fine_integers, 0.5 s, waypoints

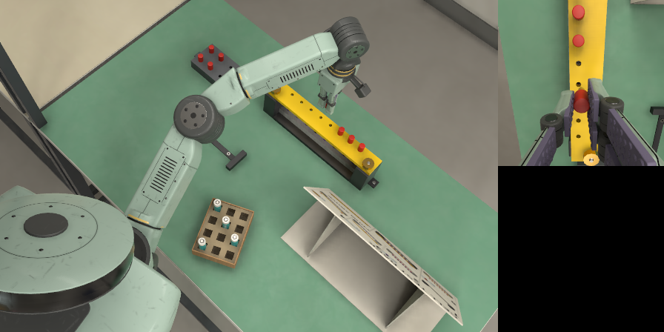R 833 -177 198, 0 0 -100, -98 21 0, 13. Base. Camera 76 -358 1367, 38 20 -90, 52 -85 3
83261,-17662,19782,19749,-24394,-57,1336,0,0,0

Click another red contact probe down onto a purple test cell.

83211,-19745,16067,19711,-24434,-3,49,0,21,3
